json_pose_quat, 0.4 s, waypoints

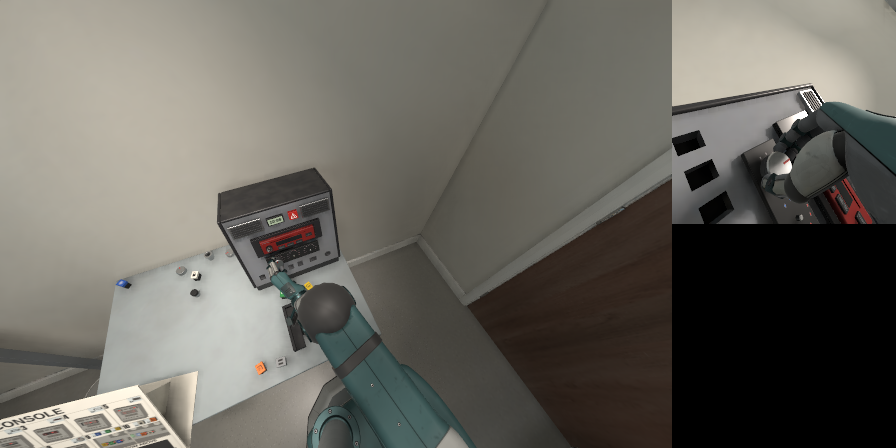R -25 642 162, 13 93 -36, -39 38 84, 28, tips 15 26 124, 22 67 125, 4 69 125. Base. Head 60 54. Camera -23 236 889, 30 51 -81, 86 -50 0
{"arm": {"position": [-0.025, 0.642, 0.162], "rotation": [0.167, -0.128, 0.813, 0.542], "gripper": 0.028, "thumb": [0.015, 0.026, 0.124], "index": [0.022, 0.067, 0.125], "middle": [0.004, 0.069, 0.125]}, "base": [0.000, 0.000, 0.000], "head": [1.042, 0.940]}

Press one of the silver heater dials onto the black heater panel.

{"arm": {"position": [-0.024, 0.646, 0.159], "rotation": [0.168, -0.126, 0.806, 0.554], "gripper": 0.013, "thumb": [0.017, 0.049, 0.117], "index": [0.021, 0.053, 0.121], "middle": [0.004, 0.060, 0.122]}}
